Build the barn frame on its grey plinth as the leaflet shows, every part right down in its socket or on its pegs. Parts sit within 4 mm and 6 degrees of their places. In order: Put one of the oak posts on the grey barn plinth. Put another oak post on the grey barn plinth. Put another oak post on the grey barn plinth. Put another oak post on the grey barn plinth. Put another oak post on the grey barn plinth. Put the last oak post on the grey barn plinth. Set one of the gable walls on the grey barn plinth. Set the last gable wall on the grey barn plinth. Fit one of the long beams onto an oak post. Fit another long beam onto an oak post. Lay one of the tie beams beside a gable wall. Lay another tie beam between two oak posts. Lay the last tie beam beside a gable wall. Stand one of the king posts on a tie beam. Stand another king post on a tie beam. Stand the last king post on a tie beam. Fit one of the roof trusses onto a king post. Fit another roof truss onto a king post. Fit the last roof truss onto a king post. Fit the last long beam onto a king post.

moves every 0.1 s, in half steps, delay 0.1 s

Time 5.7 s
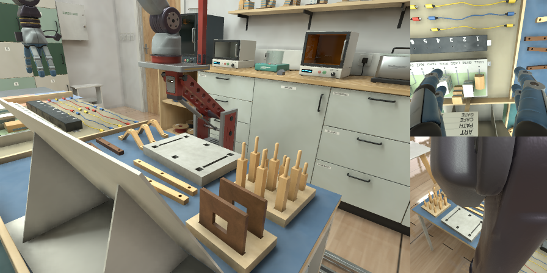C521 R347522483500600500574500433126t518426647i518574647m482574647r482426647e396395533

hold
B500502500
B500507500
B500515500
B499524500
B499532500
B499539500
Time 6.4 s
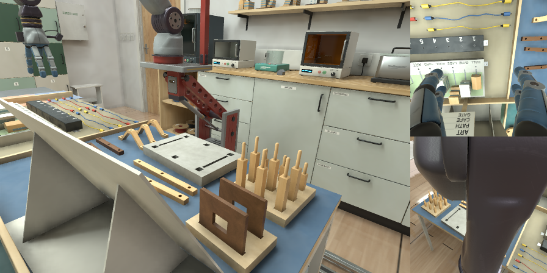C521 R351522479500600500574500433126t518426647i518574647m482574647r482426647e400395529

B499545500
B499551499
B499557499
B499562500
B499566500
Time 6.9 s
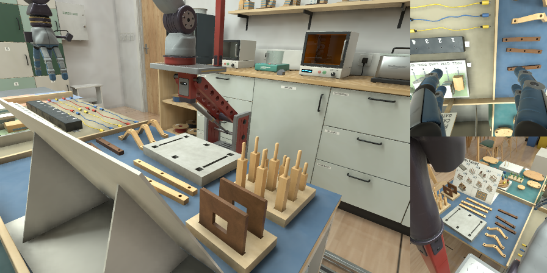C521 R369522464500600500574500433126t518426647i518574647m482574647r482426647e418395514

B498570500
B498573499
B498575499
B498575499
B498575500
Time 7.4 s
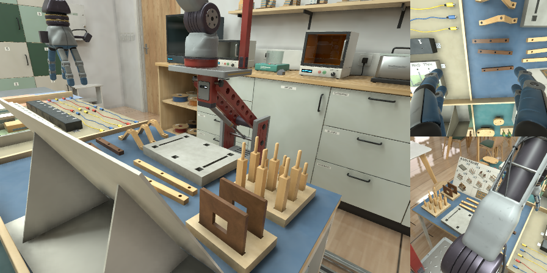C521 R397522440500600500574500433126t518426647i518574647m482574647r482426647e446395490

B499575500
B499573500
B498571500
B498568500
B498564499
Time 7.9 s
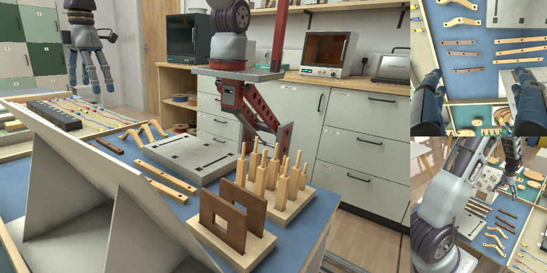C521 R426522416500600500574500433126t518426647i518574647m482574647r482426647e475395465

B498559499
B499553500
B499547500
B499541500
B499534500
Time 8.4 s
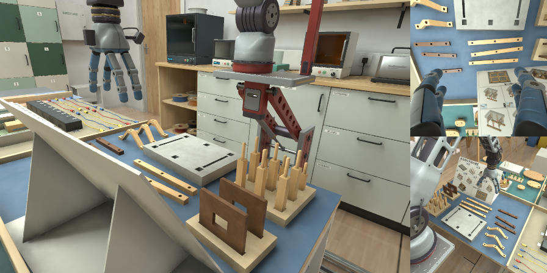C521 R448522396500600500574500433126t518426647i518574647m482574647r482426647e497395446

B499527500
B500519500
B500511500
hold
hold
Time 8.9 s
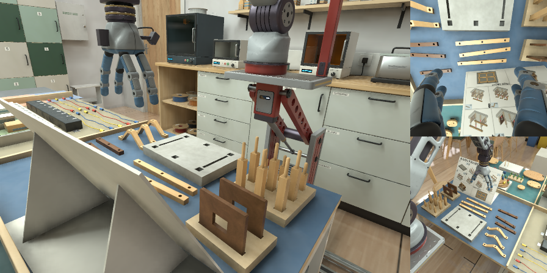C521 R458522388500600500574500433126t518426647i518574647m482574647r482426647e507395437

hold
hold
hold
R521502507
R544504514
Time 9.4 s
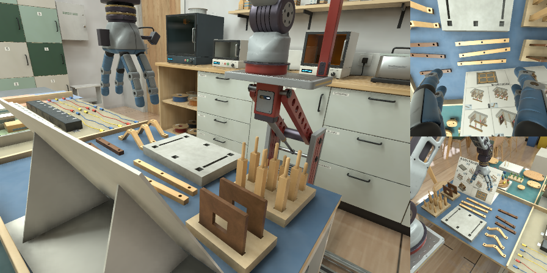C521 R458522388500600500574500433126t518426647i518574647m482574647r482426647e507395437

R566504519
R578508525
R586510529
R588510530
R589510529
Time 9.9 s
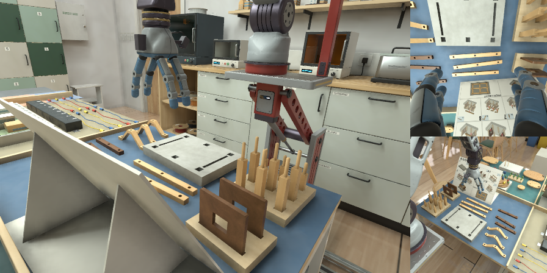C521 R477524394500600500574500433126t518426647i518574647m482574647r482426647e515388439

R589508529
R589508529
R588508530
R589508529
R588508530
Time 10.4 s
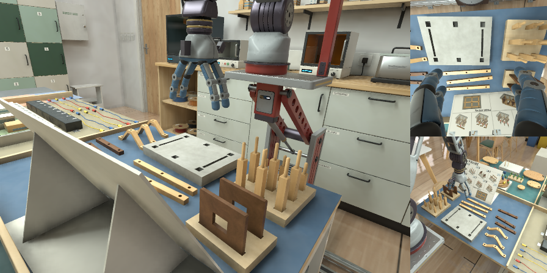C521 R500526402500600500574500433126t518426647i518574647m482574647r482426647e525382441

R588506530
R582504530
R564504523
R541504516
R519504508
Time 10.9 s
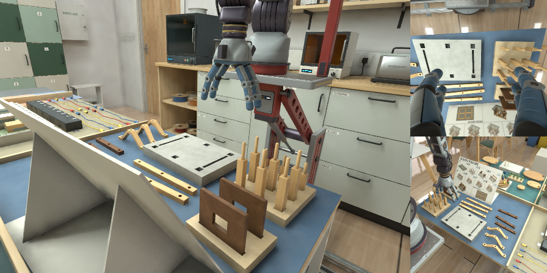C521 R519527409499600500574500433126t518426647i518574647m482574647r482426647e535378442

hold
hold
R500500500
hold
hold
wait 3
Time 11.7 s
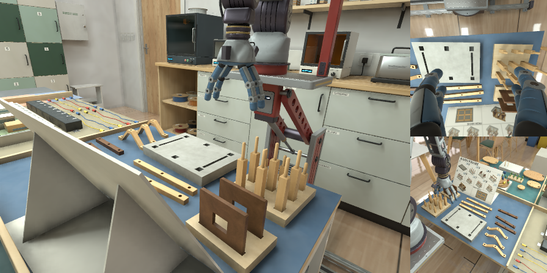C521 R521528409500600500574500433126t518426647i518574647m482574647r482426647e536377442

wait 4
R510504490t500502500i500499500m500499500r500501500
R520510480t500505500i500495500m500495500r500505500
R528514471t500508500i500492500m500492500r500508500
R530516467500502500500t500510500i500490500m500490500r500510500
R530518464t500510500i500489500m500489500r500511500
R530518464500502500500t500508500i500489500m500489500r500511500
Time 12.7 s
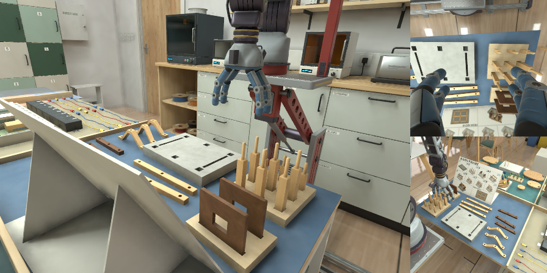C521 R526530404500600500574500433115t518434647i518566647m482566647r482434647e539380437

R534516463t500506500i500489500m500489500r500511500
R536516462500502500500t500505500i500489500m500489500r500511500
R534516463t500506500i500489500m500489500r500511500
R531516465499502498500t500507500i500489500m500489500r500511500
R525510473499502498500t500508500i500489500m500489500r500511500
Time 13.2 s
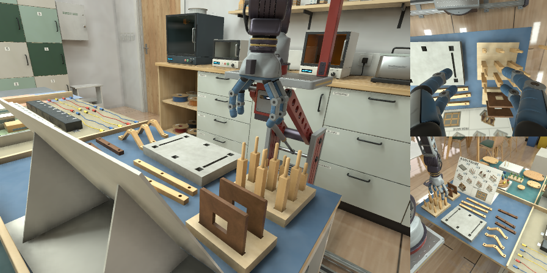C521 R534535395499600501573501431088t518445647i518549647m482549647r482451647e544384429

R516508482t500508500i500489500m500489500r500511500
R508504491t500508500i500488500m500488500r500512500
R502502496t500509500i500488500m500488500r500512500
Rt500508500i500495500m500495500r500505500
Rt500509500i500495500m500495500r500505500
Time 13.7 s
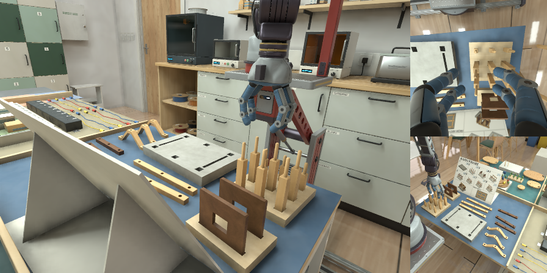C521 R538536390500600500572500431059t518458647i518533647m482533647r482467647e546386426

Rt500510500
Rt500501499i500496499m500496499r500504499
Rt500508498i500486496m500486496r500514496
R499500498t500502500i500498500m500498500r500502500
R495502491505500496500t500507500i500497500m500497500r500503500
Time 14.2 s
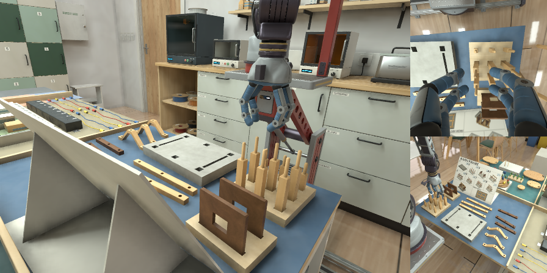C521 R538536390500600500572500431043t518467646i518526646m482526646r482474646e546386426

R491502479509500493500t500507501i500499502m500499502r500501502
R488504466513502487500t500504500
R488502459515500483500t500505500
R487504454518500481500i500497499m500497499r500503499
R485504456519500482500t500507498i500490497m500490497r500510497
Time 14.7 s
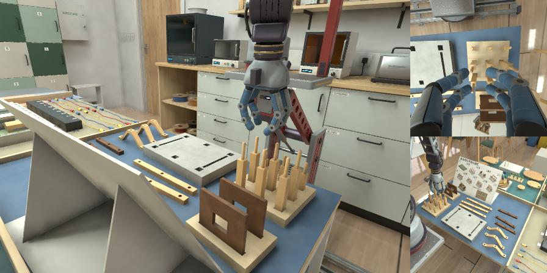C521 R536537384508599509572500430029t518476647i518521647m482521647r482479647e542391421

R487506454519500482500t500501500i500499500m500499500r500501500
R487506454516500482500t500501500i500499500m500499500r500501500
R487504454516500482500t500499501i500505501m500505501r500495501
R488502459518500484500
R490504467514500486500
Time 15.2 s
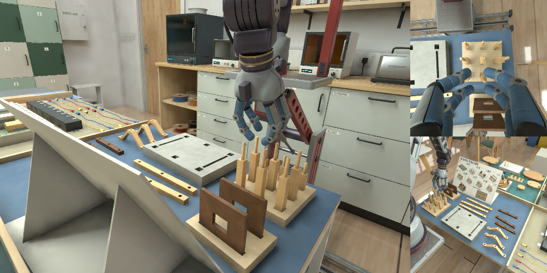C521 R533538373524594524572500430022t518480646i518518646m482518646r482482646e535403412

R491504476508500491500
R496502488503500495500
hold
hold
R500510500
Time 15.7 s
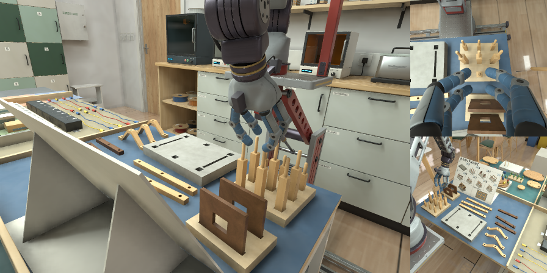C521 R532538368531590532572500431024t518480646i518520646m482520646r482480646e532411407

R500520500
R500532500
R499538498
R500542497
R500542497
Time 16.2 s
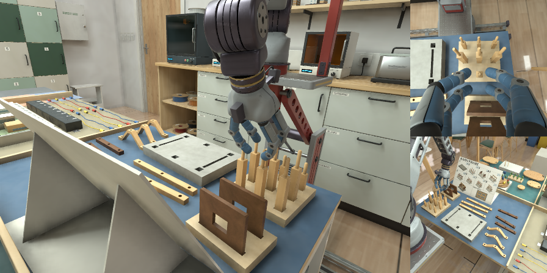C521 R532544368531590531572500431024t518480646i518520646m482520646r482480646e532415405

R500542497
R498540497
R497530500
R498520501
R500510500
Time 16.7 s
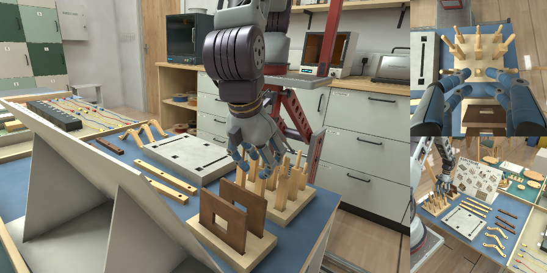C521 R532554367531590532572500431024t518480646i518520646m482520646r482480646e530422401

hold
hold
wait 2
R500504500
R500508500
R500510500
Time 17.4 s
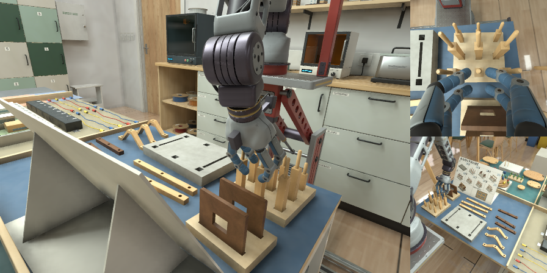C521 R532556367531590531572500431024t518480646i518520646m482520646r482480646e530423401

R502510499
R502510499
R502512499
R502512499
R502512499
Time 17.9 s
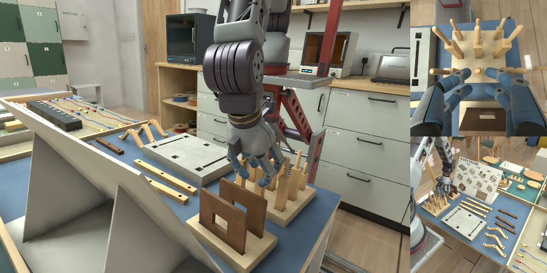C521 R532559367531590531572500430024t518480646i518520646m482520646r482480646e530425400

R500508500
hold
R500502500
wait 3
Rt500503500i500497500m500497500r500503500
Rt500505500i500496500m500496500r500504500
hold
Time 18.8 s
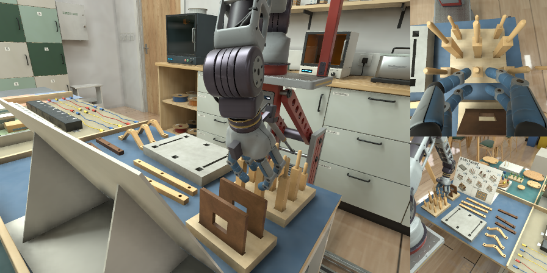C521 R532560367531590531572500430024t518480646i518520646m482520646r482480646e530427399

Rt500505500i500496500m500496500r500504500
Rt500504500i500496500m500496500r500504500
Rt500499500i500501500m500496500r500504500
Rt500508496i500487494m500488495r500512495
Rt500518491i500474487m500477488r500523488
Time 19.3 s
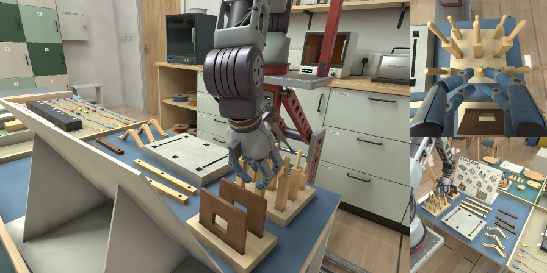C521 R532560367531590531572500430016t518485647i518517647m482514646r482486646e530427399

Rt500522488i500469483m500473484r500527484
Rt500521490i500471485m500480489r500520489
Rt500521490i500471485
R500498500t500521490i500470485m500480489r500520489
R500494500
R500488500m500481489r500519489
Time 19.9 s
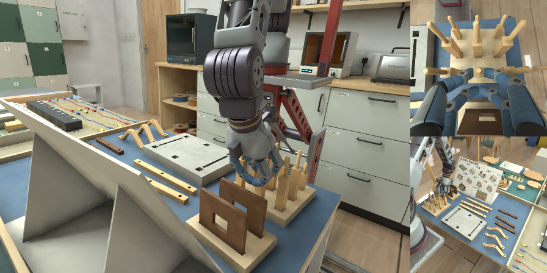C521 R532560367531590531572500431012t518487645i518515645m482505642r482495642e530427399

R498484501
R498482501t500520491i500471486m500482490r500518490
R500482500
R500484500t500519491i500472486m500483491r500517491
R500488500t500518491i500473487m500484491r500516491
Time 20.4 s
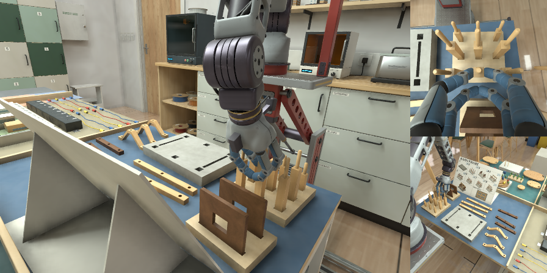C521 R532556367531590531572500430012t518487646i518515646m482505642r482495642e530424401

Rt500517492i500474488m500485492r500515492
Ri500475488
Ri500476489m500486493r500514493
Rt500516492m500487493r500513493
hold
R499486498
R500462497
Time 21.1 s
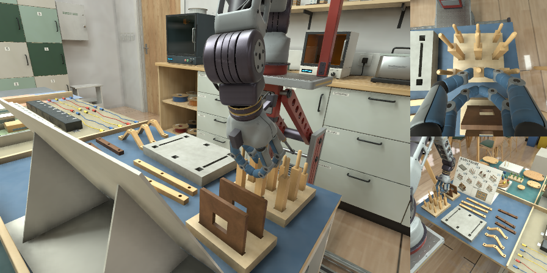C521 R532555367531590531572500431012t518487646i518515646m482505643r482495643e530423401

R502436499
R503418500
R503406500
R503402500
R499408506
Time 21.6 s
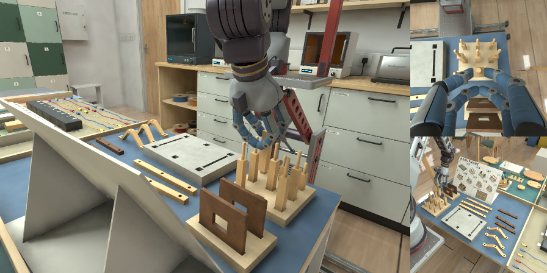C521 R532536367530590531572500430012t518487646i518515646m482505643r482495643e533411407

R490418510
R473438521
R453462537
R437482552
R427494560
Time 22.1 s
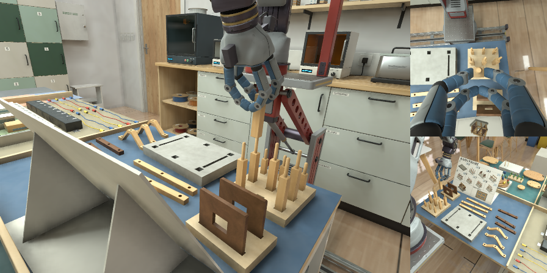C521 R525519373531590531572500430012t518487646i518515646m482505643r482495643e532399417

R427504563
R427510563
R429518561
R429526561
R430530560
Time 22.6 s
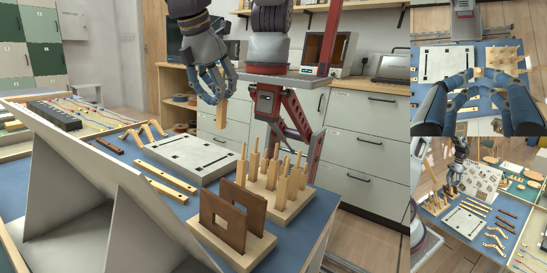C521 R507522389531590531572499430012t518487646i518515646m482505643r482495643e522396424

R432532559
R432532559
R429532561
R427532560
R427532560
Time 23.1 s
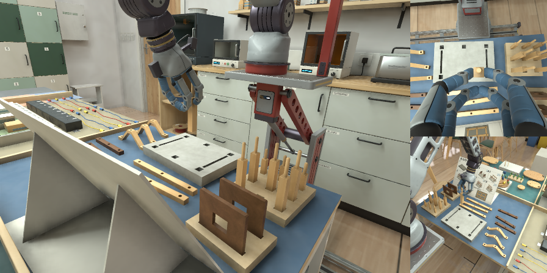C521 R488530404531590531572499430012t518487646i518515646m482505643r482495643e509400429

R429530561
R430530563
R431532562
R430536560
R435542556
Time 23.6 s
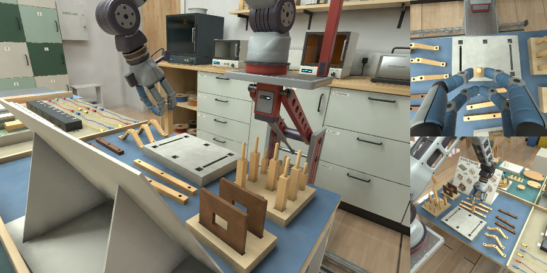C521 R470538420531590531572499430012t518487646i518515646m482505643r482495643e496405436

R444552552
R457554539
R470544526
R484526512
R494512505
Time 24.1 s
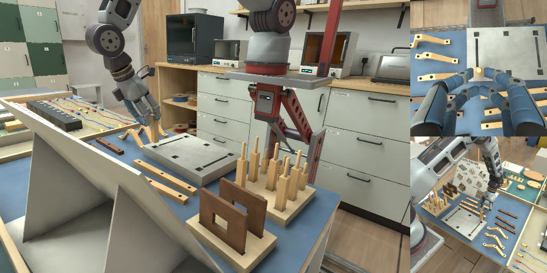C521 R458550430531590531572499430012t518487646i518515646m482505643r482495643e484415441

hold
hold
hold
R501500502501498502500
R501502502
R501504502500498500500
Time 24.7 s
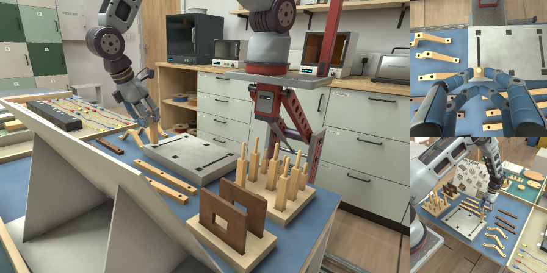C521 R458551431530590532572500431012t518487646i518515646m482505643r482495643e483416441

R501506502
R501506502
R500504500
R500504500
R500506500
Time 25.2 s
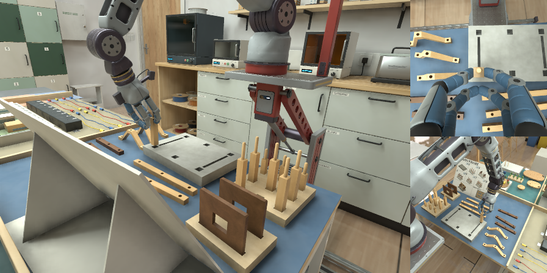C521 R458552431530590532573500431012t518487646i518515646m482505643r482495643e483417440

R500506500
R500504500
R500504500
R500506500
R500506500
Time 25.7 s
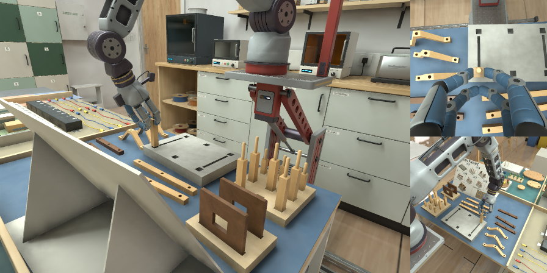C521 R458553431530590532573500431012t518487646i518515646m482505643r482495643e483418440

R500504500
R500504500
R500504500
R500506500
R500504500
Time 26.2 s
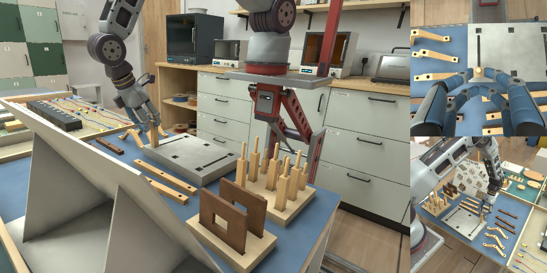C521 R458555431530590532573500431012t518487646i518515646m482505643r482495643e482419440

R500504500
R500504500
R500506500
R500506500
hold
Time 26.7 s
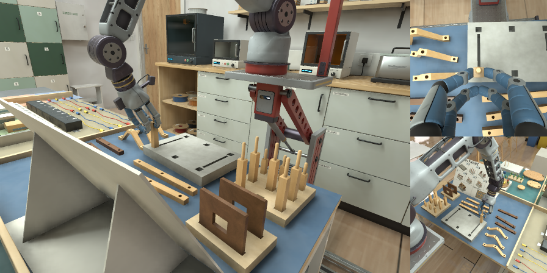C521 R458556431530590532573500431012t518487646i518515646m482505643r482495643e482420440

R500504500
R500504500
R500506500
R500506500
hold
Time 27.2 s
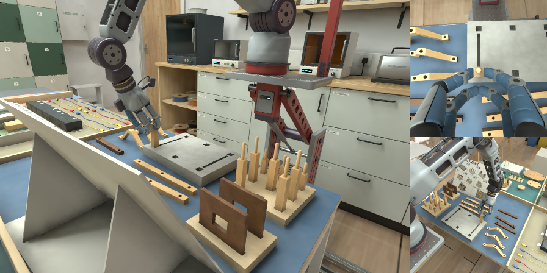C521 R458557431530590532573500431012t518487646i518515646m482505643r482495643e482421439

R500504500
R500504500
R500506500
R500504500
R500504500
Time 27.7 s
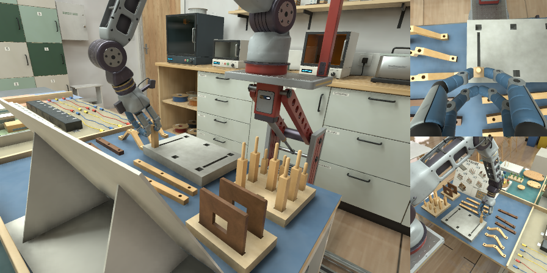C521 R458559431530590532573500431012t518487646i518515646m482505643r482495643e481422439

R500504500
R500504500
R500504500
R500506500
R500500500
hold
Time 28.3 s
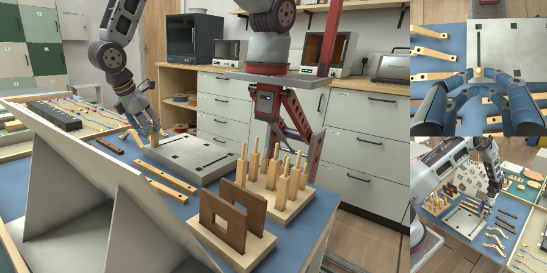C521 R458559431530590532573500431012t519487646i518515646m482505643r482495643e481423439

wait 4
Rt500515494i500478490m500487494r500513494
Rt500507497i500489496m500494497r500506497
Rt500499500i500500501m500500501r500500501
Ri500501500m500501500r500499500
hold
Rt500500499i500501499m500501499r500499499
Rt500498500i500501500m500501500r500499500
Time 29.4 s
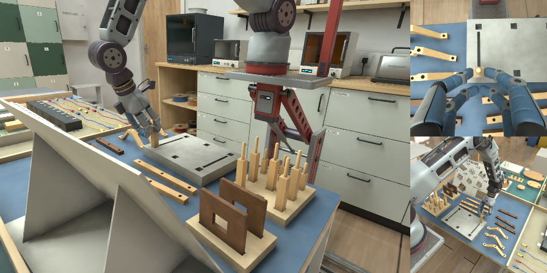C521 R458559431530590532573500431016t518485646i518517646m482507643r482493643e481422439

Rt500494500i500505500m500507501r500493501
Rt500492500i500507500m500511502r500489502
Rt500494501i500506501m500512503r500488503
Ri500502500m500510502r500491502
Rr500494502
hold
